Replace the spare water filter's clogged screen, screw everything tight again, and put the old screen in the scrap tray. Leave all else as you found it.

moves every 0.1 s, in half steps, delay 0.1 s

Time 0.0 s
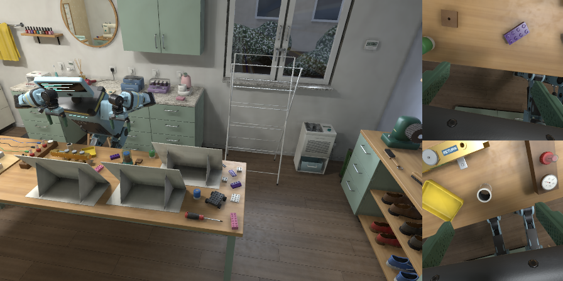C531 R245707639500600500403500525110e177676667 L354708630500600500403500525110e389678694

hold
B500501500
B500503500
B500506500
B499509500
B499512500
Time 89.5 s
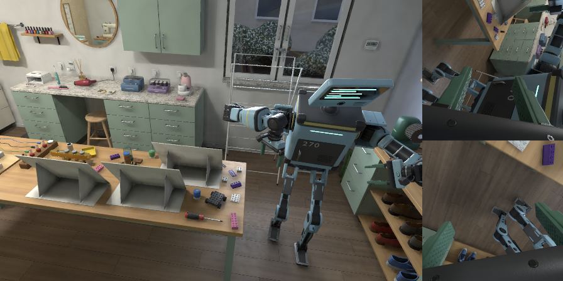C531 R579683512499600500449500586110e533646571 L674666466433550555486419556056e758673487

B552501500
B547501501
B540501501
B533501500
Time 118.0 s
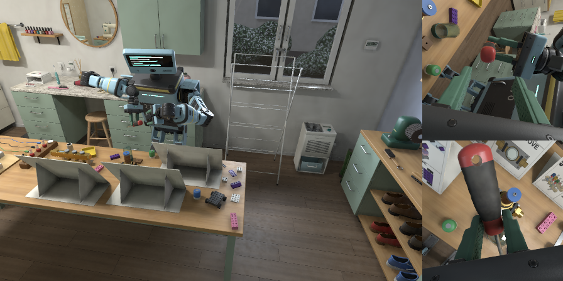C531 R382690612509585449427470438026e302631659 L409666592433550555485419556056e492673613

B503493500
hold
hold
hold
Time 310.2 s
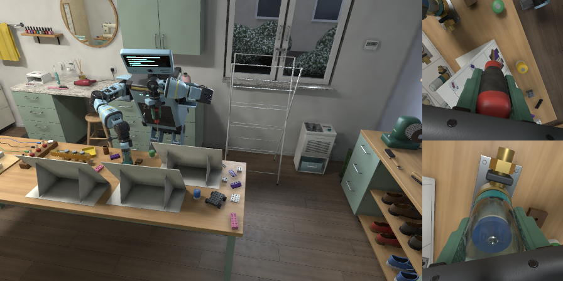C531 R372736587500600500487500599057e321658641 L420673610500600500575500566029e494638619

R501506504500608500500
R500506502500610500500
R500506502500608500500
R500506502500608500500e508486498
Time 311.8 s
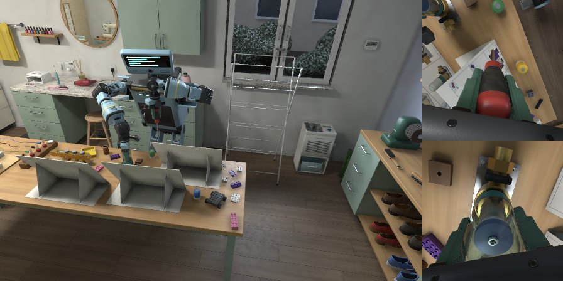C531 R372736588500600500518500402057e329646642 L420673610500600500576500566029e494638619

R500504502500588498500
R500504502500566500500e500498502
R501504504500536500500
R501504504500514500500
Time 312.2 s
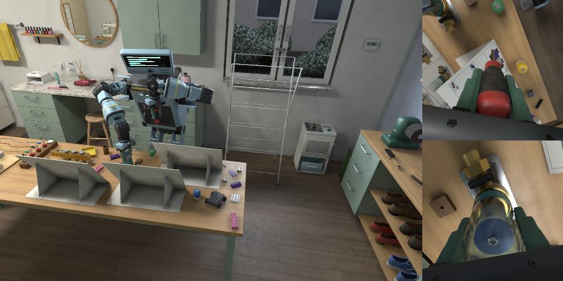C531 R372736588500600500462500408057e331644642 L420673610500600500576500566029e494638619

hold
hold
R501504504500500500517
hold
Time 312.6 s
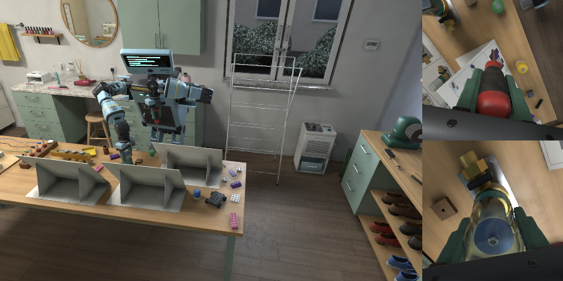C531 R372736588500600500460500409057e331644642 L420673610500600500576500566029e494638619

hold
hold
R500500498500498500500
R500500498500488500500
R500498500500474500500
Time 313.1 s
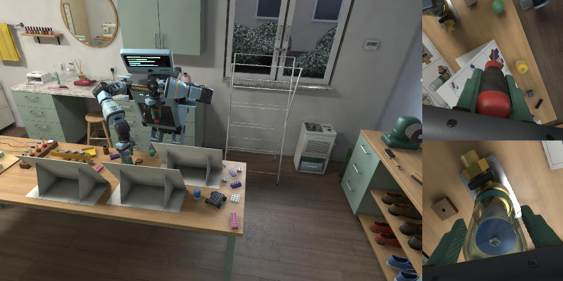C531 R372736588500600500461500408074e331645642 L420673610500600500576500566029e494638619

R498498502500450500500
R498500502500426500500
R498502500500410500500
R500502500500402500500
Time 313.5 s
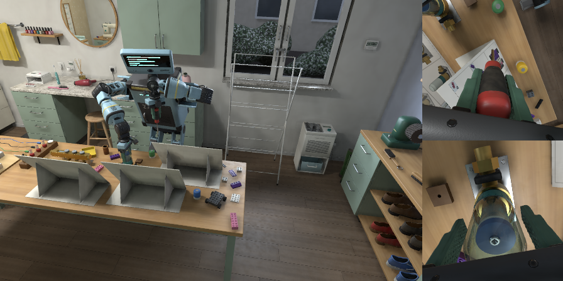C531 R372736588500600500504500400074e328647642 L420673610500600500576500566029e494638619

R500500500500398500500
R500500500500396500500
R500500498500396500500
R500500498500394500500
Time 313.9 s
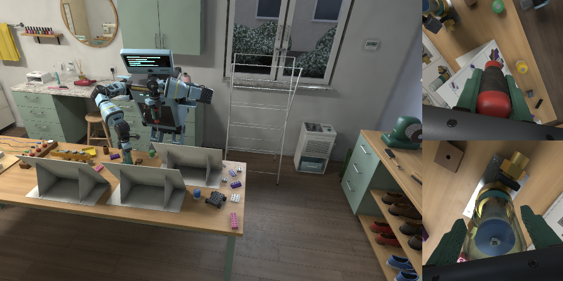C531 R372736588500600500564500423074e326650641 L420673610500600500576500566029e494638619

R500500500500394500500
R500500500500394498500e492510500
R500502500500396498500
R502500500498398500500
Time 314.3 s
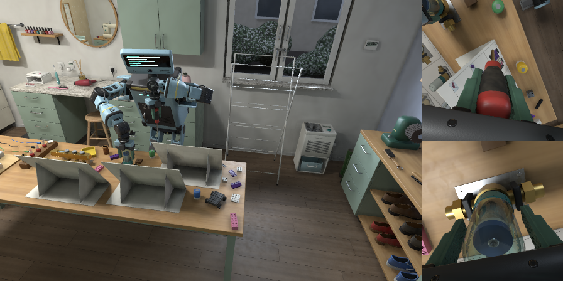C531 R372736588501600500600499501074e323654641 L420673610500600500576500566029e494638619

R500500500498396500500
R500500500500396500500
R500500500500394500500
R500500500500394500500
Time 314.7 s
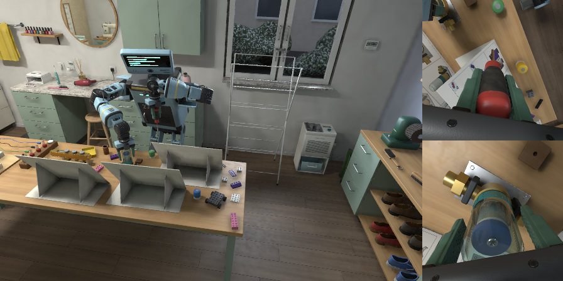C531 R372736588500600500571500571074e321657641 L420673610500600500576500566029e494638619

R500500502500396500500e498506500
R500500500500396500500
R500500500500396500500
R500504500500396500500
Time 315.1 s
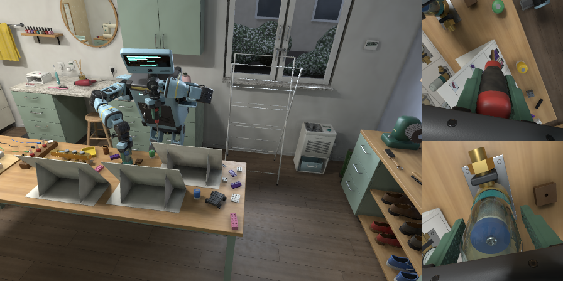C531 R372736588500600500510500599074e321658641 L420673610500600499576500566029e494638619

R500500500500394500500
R500498500500394500500
R498500500500396500500
R500500500500396500500e498502500
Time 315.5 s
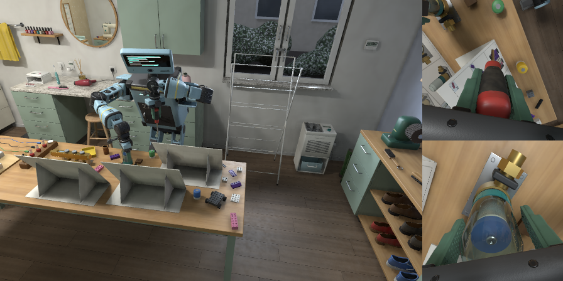C531 R372736588500600500437500578074e320661641 L420673610500600500576500566029e494638619

R500500500500394500500
R502500500500396500500
R500500500500396500500
R500500500498398500500
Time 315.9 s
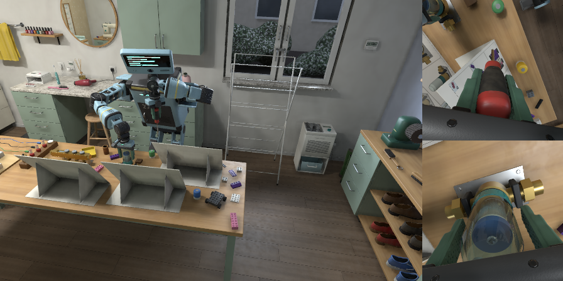C531 R372736588500600500401500511074e320662641 L420673610500600500575500566029e494638619

R500502500500414500500
R500502500500438500500
R500500500500466500500
hold
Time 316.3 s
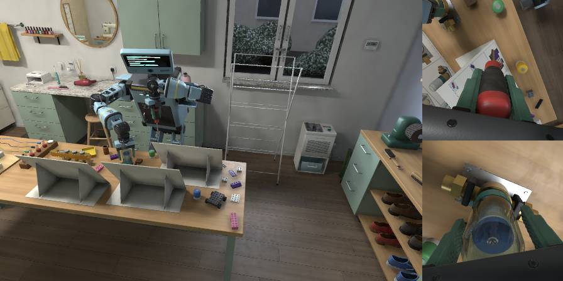C531 R372736588500600500414500448074e319664642 L420673610500600500576500566029e494638619

hold
R502500500500500500460
R502500500500500500460
R500500500500500500460
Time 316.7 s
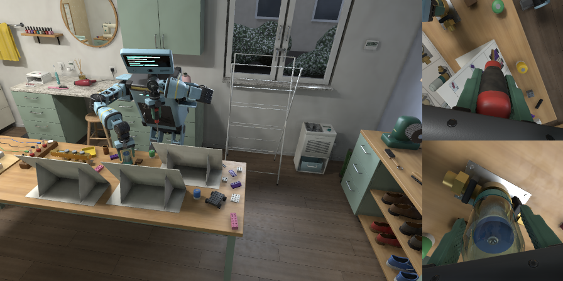C531 R372736588500600500416500446065e319664641 L420673610500600500576500566029e494638619

R500500502500500500490
R500500502500504500490
R500502502500516500490
R500502502500532500500e502492500
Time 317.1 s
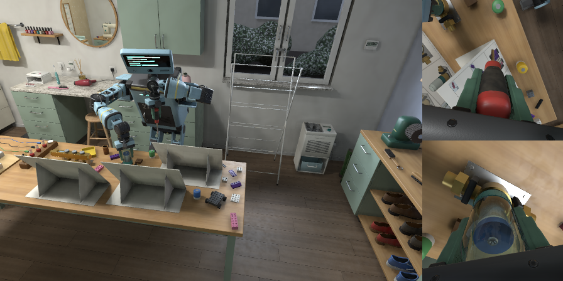C531 R372736588500600500415500447056e319664641 L420673610500600500576500566029e494638619

R500502502500556500500
R500502502500576500500
R500502502500594500500
R500502502500604500500
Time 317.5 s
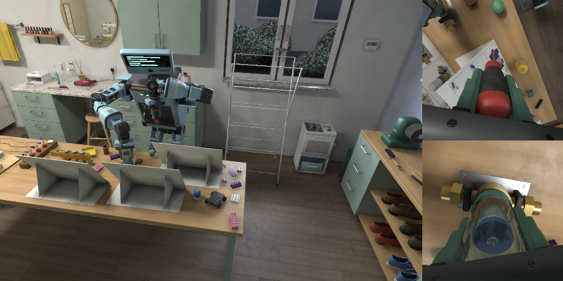C531 R372736588500600500400500491056e320663641 L420674610500600500576500566029e494638619

R500500502500608500500
R500500502500608500500e502488500
R498500502500608498500
R498500502500608498500
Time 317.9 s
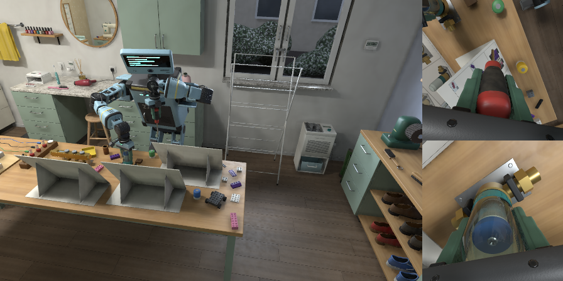C531 R372736588500600500418500557056e320661641 L420674610500600500576500566029e494638619

R498500502500608500500
R498500502500608500500e504488501
R498500502500608500500
R498500502500608500500
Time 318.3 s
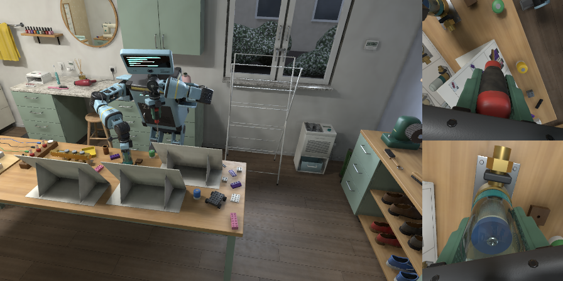C531 R372736587500600500494500600056e321659641 L420673610500600500575500566029e494638619

R498500502500608500500
R498500502500610500500e502484502
R499500504500608500500
R499500504500608500500
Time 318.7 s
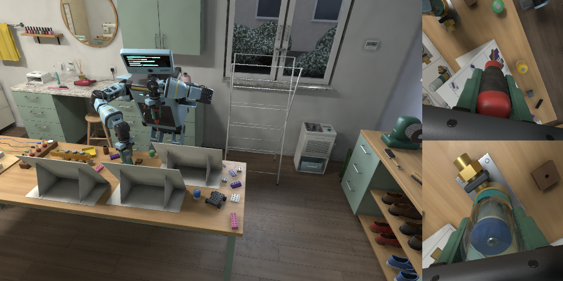C531 R372736587500600500560500580056e322657641 L420674610500600500576500566029e494638619

R499500504500610500500
R499500504500610500500
R499500504500608500500e506482501
R499500504500608500500
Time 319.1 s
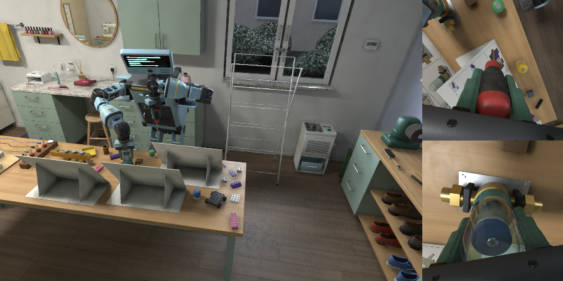C531 R372736587500600500600500502056e323654641 L420674610500600500576500566029e494638619

R501500504500608500500
R501500504500608500500
R501500506500608500500
R499500504500608500500
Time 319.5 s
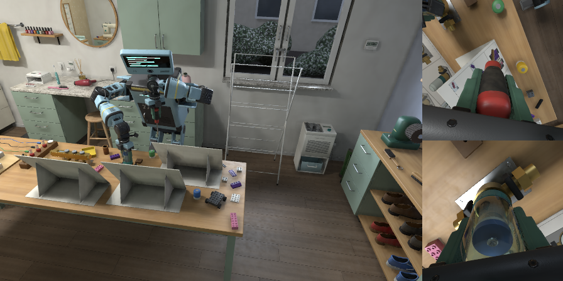C531 R372737588500600500578500437056e325652641 L420673610500600500576500566029e494638619

R501500504500608500500e515478503
R501498504500606500500
R501498504500596500500
R501498504500580500500
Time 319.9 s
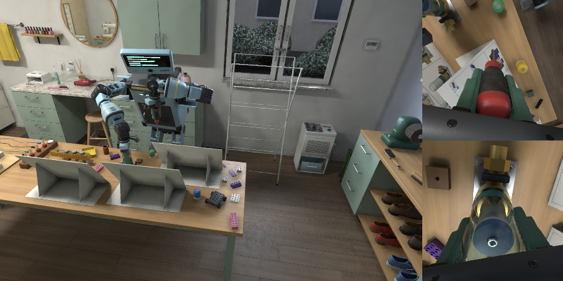C531 R372737588500600500510500400056e328648642 L420673610500600499576500566029e494638619

R501500504500560500500
R501500504500544500500
R501500504500524500500
hold
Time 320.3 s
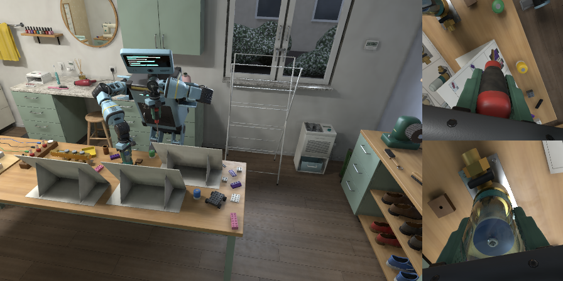C531 R372737588500600500463500407056e330646642 L420674610500600500576500566029e494638619

hold
R501500504500498500518
hold
hold
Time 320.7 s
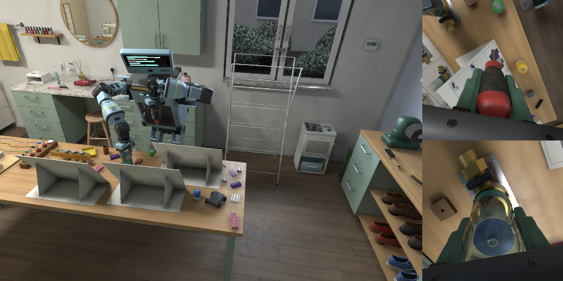C531 R372737588500600500459500409063e330646642 L420674610500600500576500566029e494638619

hold
hold
R500500498500490500500
R500500498500474500500
